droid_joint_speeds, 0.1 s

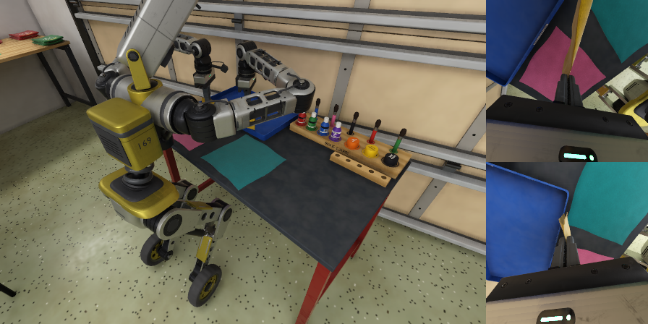R joints 95 39 -79 110 98 -102 -37, 398 -130 165, 0 0 -100, -94 -33 0, 2. L joints 111 24 -94 114 -71 87 18, 338 39 166, 0 0 -100, -94 -33 0, 2. Torso joints 254. Base. Camera -355 -653 648, 60 45 -66, 58 -82 -3

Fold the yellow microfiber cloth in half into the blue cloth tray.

[0.00, 0.00, 0.00, 0.00, 0.00, 0.00, 0.00, 0.96, 0.00, 0.00, 0.00, 0.00, 0.00, 0.00, 0.00, 0.96, 0.000, 0.000, 0.000, 0.00]
